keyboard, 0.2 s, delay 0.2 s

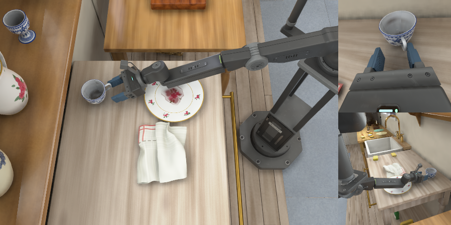R -221 1003 529, -91 31 -27, -29 0 96, 55. Camera 1039, -2 92 40, 100 2 0

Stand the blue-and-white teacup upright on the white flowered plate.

> r1 w1 e1 x16
